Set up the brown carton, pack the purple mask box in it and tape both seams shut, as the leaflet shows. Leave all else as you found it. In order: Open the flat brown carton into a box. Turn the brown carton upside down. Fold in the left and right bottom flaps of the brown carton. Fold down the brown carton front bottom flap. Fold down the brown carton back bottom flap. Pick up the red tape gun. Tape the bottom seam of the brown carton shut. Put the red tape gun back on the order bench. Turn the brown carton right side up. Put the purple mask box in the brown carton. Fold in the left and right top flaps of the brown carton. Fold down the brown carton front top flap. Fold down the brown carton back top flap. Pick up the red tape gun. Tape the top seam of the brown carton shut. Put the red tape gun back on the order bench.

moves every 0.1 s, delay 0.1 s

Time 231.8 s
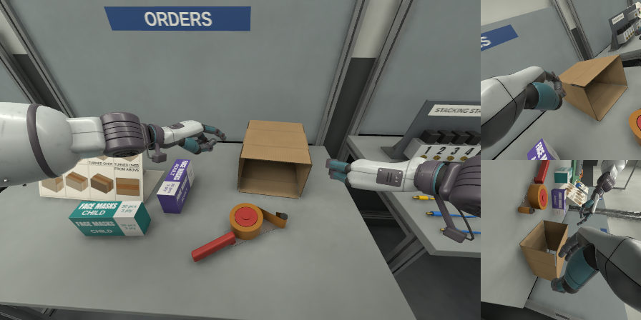C539 R573583348513550586401501514058t521519653i530597655m506598654e670539218 L467588372531590530449542425000t544404617i540364649m507450580e343529273 E500538

Re500500499
R501500500e500500499
Re500500499
Re500500499
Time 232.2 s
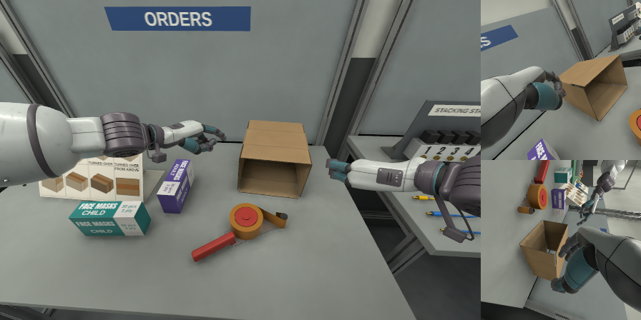C539 R573583348513550586401501514058t521519653i530597655m506598654e670539218 L467588372531590530449542425000t544404617i540364649m507450580e343529273 E500538

Re500500499
Re500500499
Re500500500
Re500500500
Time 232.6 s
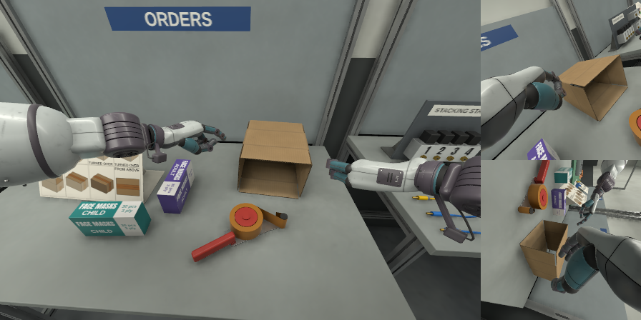C539 R573583348513550586401501514058t521519653i530597655m506598654e670539218 L467588372531590530449542425000t544404617i540364649m507450580e343529273 E500538

Re500500500
Re500500499
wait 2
Lt500502503
Lt498519519i497502502m500503514
Lt492554537i493505504m500487549
Lt484585535i491506504m499448569
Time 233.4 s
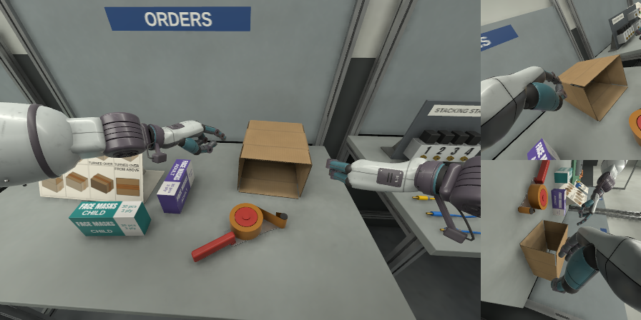C539 R573583348513550586401501514058t521519653i530597655m506598654e670540218 L467588372531590530449542425000t544414628i538364650m507453589e343529273 E500538

Lt482582518i493505502m499422556
Lt485556501m499434525
Lt491532494
Lm499487499
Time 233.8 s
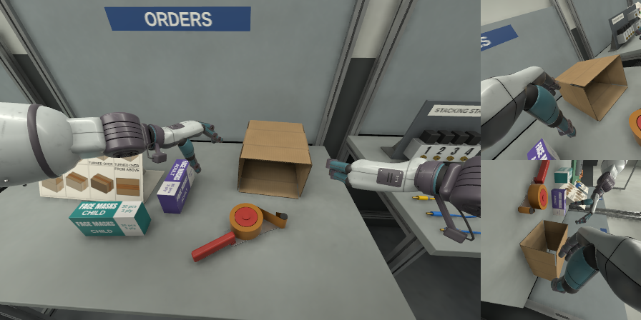C539 R573583348513550586401501514058t521519653i530597655m506598654e670540218 L467588372531590530449542425106t524503655i530374655m506378655e343529273 E500538

hold
hold
Lm500499500
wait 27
Re500502499
hold
